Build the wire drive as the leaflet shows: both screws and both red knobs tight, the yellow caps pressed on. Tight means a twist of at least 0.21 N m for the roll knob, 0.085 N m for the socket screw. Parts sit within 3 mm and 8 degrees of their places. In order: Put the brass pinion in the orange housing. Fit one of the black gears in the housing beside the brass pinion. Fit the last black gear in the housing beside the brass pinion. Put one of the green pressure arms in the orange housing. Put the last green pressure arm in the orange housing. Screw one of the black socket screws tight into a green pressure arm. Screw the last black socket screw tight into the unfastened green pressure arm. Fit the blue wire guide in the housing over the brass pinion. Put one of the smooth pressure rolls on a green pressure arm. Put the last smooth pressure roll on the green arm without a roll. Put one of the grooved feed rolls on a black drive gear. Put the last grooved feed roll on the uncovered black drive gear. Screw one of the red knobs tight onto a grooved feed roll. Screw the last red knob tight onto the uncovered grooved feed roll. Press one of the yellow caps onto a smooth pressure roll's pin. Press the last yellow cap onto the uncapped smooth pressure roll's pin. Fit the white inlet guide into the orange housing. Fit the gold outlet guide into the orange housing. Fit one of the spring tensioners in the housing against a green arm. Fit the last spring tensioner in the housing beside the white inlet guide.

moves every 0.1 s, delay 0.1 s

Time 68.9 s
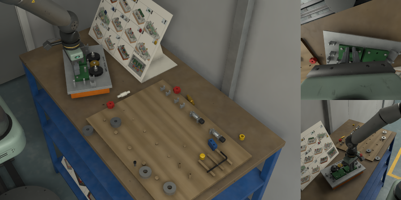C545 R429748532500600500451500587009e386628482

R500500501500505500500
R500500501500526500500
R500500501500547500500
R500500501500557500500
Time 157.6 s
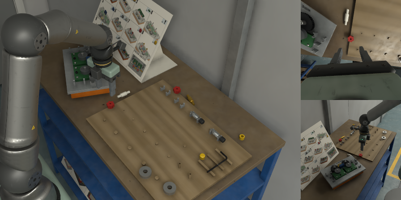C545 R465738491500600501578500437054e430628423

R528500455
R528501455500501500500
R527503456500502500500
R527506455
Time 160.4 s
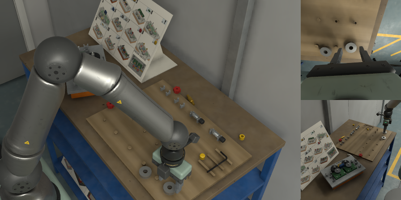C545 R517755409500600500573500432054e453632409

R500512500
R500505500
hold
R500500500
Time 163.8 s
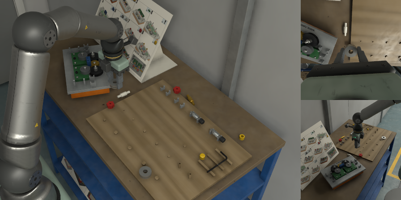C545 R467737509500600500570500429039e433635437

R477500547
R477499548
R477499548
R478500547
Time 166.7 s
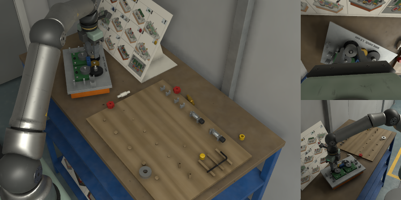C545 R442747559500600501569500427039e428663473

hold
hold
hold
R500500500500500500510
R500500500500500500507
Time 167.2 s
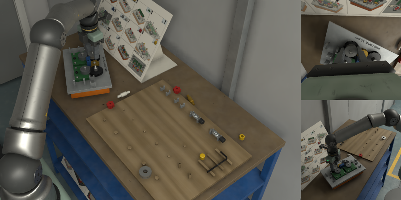C545 R442748559500600501569500427039e428663473

hold
hold
R500495500
R500485500
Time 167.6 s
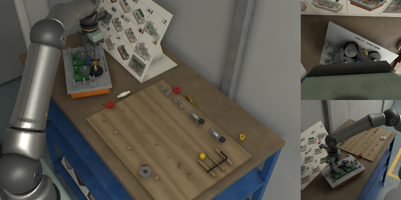C545 R442747559500600500569500427046e428663473

R503479491
R509480477
R514485466500501500508
R516491461
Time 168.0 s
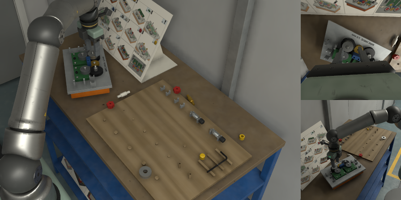C545 R445739552500600501568501427046e429654465

R517495458500501500500e500473471
R518498455
R519499452499501500500
R520499451
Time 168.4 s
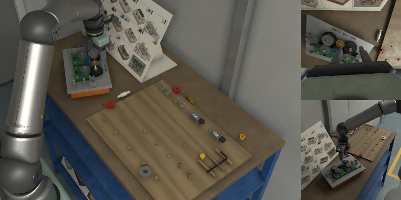C545 R452738536500600501568501426054e429645455

R520500451499501500500
R519500452500502500500
R519500452
R519499451499501500500
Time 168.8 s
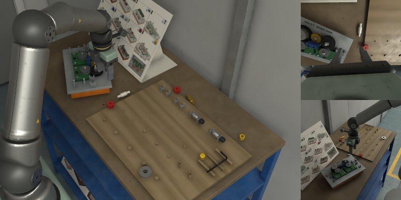C545 R461738515500600501566501425054e431636440

R519500452499501500500
R519502452
R519503452499501500500
R519505452499502500500
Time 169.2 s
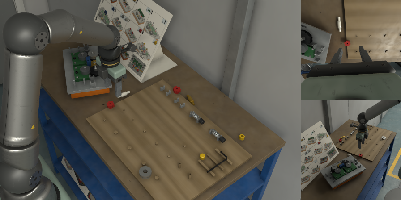C545 R469738493500600501565501424054e430630428

R519507452
R520507452500501500500
R519507452500501500500
R519507452
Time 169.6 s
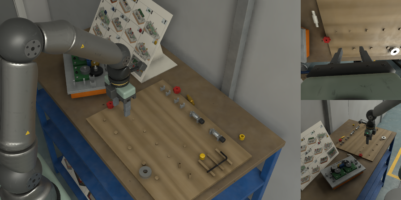C545 R478741472500600501564500423054e430627418

R519506452499501500500
R519504452499502500500
R519503452
R519503452500501500500
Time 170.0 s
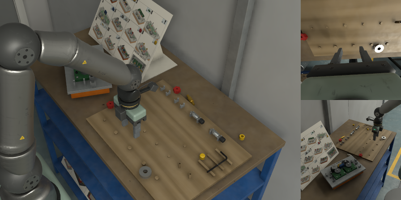C545 R487743448500600500562500421054e430626410

R519503453
R518503455499501500500
R515505463
R510508476
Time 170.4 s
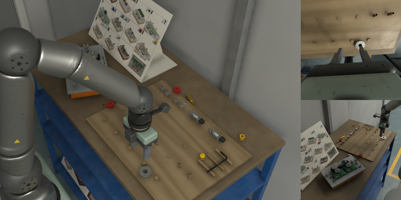C545 R496745428500600500561500421054e432626407

R505508487
hold
R500501499
hold
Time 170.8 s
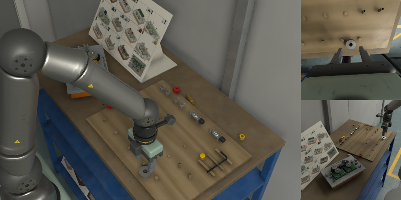C545 R498747423500600500561500421054e434626407

hold
R500510501
R500519501
R501522501
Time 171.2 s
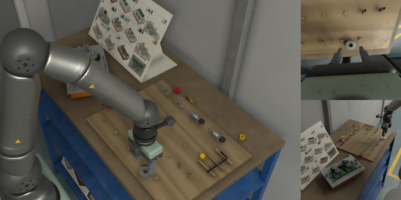C545 R498750424500600500561500421054e435627408

R500520500
R500518500
R500515500
R500509500
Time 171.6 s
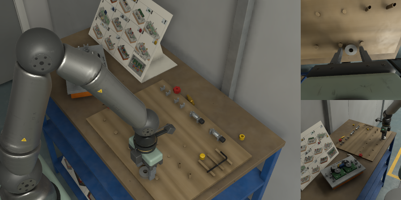C545 R498759424500600500561500421054e443629413

hold
hold
R500500500500501500474
hold
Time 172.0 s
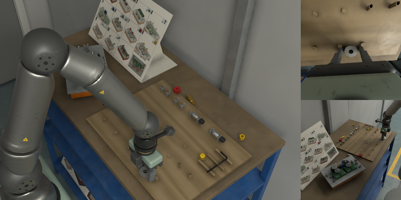C545 R498760424500600500560500420052e444630413

hold
hold
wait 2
R500489500
R499478502
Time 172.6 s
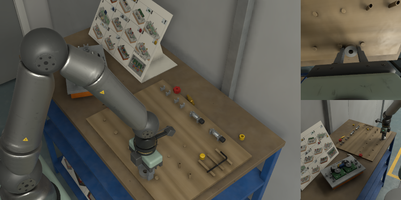C545 R498759424500600500560500420039e443629412

R494473512500501500500
R490474524500502500500
R486480533500503500500
R483487539500504500500
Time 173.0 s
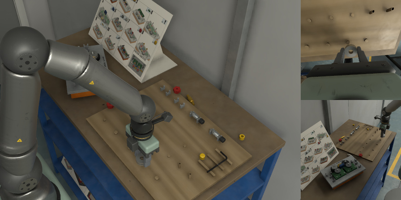C545 R495749431500600500558500419039e435627410

R481492545500505500500
R480493547501505500500
R479492548501505500500
R479490548500505500500
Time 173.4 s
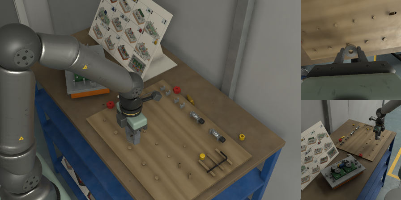C545 R486745450500600500552500415039e430626411

R479488548500505500500
R480487548501505501500
R480487548501505501500
R479490548500505500500
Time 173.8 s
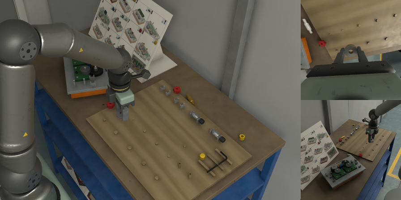C545 R477740471500600500545500411039e429627416

R478493548500505500500
R479496549501505500500
R479499549501505500500
R479500549500505500500e498510531
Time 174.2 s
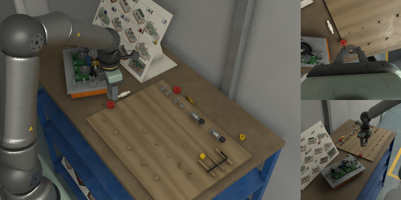C545 R466737496500600500537500407039e429630428

R479500549500505500500
R479500550501505500500
R479500549501505500500
R479499549500505500500
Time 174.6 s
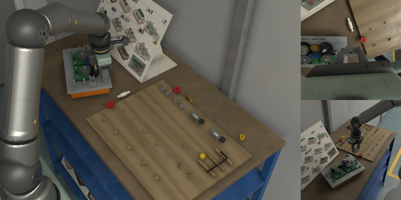C545 R456737517500600500530500405039e428636443

R480500547500505500500
R482502543501504500500
R487506530501503500500
R492510517
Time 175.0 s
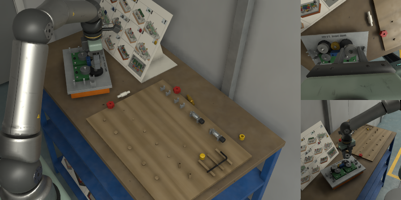C545 R449738534500600500524500403039e426642453

R497507507
hold
hold
hold
hold
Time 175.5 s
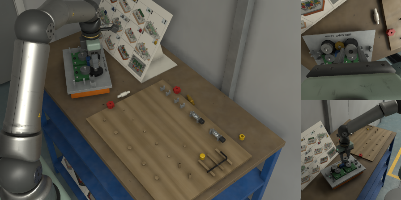C545 R447740537500600500523500403039e426645457

R500502500
R500504500
R500505500
R500504500
R500504500500501500500
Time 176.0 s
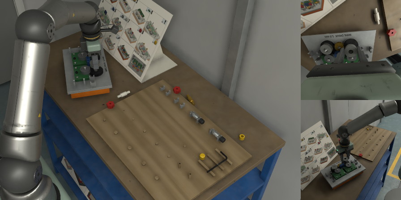C545 R447742537500600500523500403039e426646457

R500505500
R500505500
R500505500
R500505499
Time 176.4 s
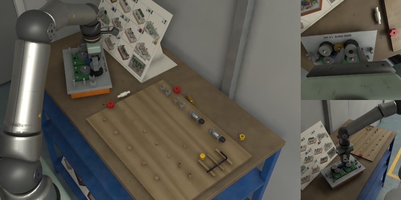C545 R448744537500600500523500403039e426647458

R500505500
R500505500
R500504500
R500504500
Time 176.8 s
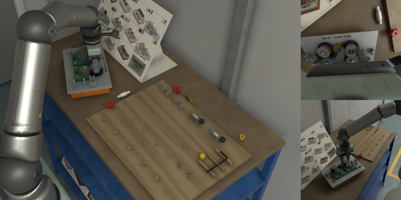C545 R448746537500600500523500403039e426647459

R500504500
R500503500
hold
hold
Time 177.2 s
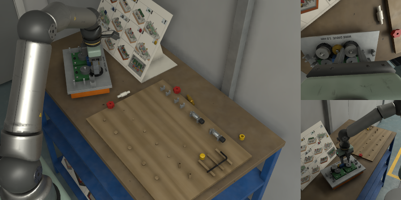C545 R448748537500600500523500403039e427647459

R500500500500500500510
R500500500500500500507
hold
hold
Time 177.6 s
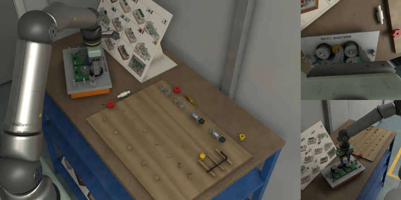C545 R448748537500600500523500403046e427648459

R500495500
R500485500
R503478495500495500500
R507477485500485500500
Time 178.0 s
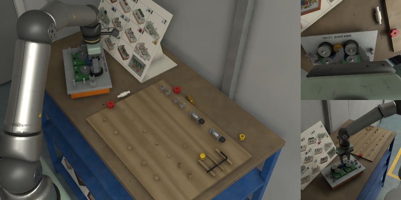C545 R448742536500600500526500403046e427645457

R510483475500476500496
R513491468500470500500
R515498464500466500500
R516500463500464500500
